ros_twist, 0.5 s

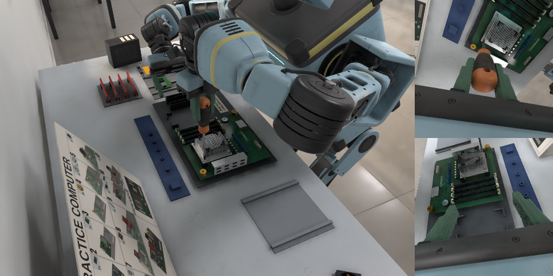R 397 -137 130, 0 82 -57, 100 1 0, 90. L 406 103 213, -1 0 -100, -96 -26 1, 31. Base. Camera 659 735 732, -29 -69 -66, -92 40 -2

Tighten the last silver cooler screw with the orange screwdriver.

right_twist: {linear: {x: 0.000, y: 0.000, z: 0.000}, angular: {x: 0.00, y: 0.00, z: 0.00}}
right_gripper: {position: 0.090}
left_twist: {linear: {x: -0.003, y: -0.002, z: 0.000}, angular: {x: 0.01, y: 0.00, z: 1.71}}
left_gripper: {position: 0.000}
cmd_vel: {linear: {x: 0.000, y: 0.000}, angular: {z: 0.000}}
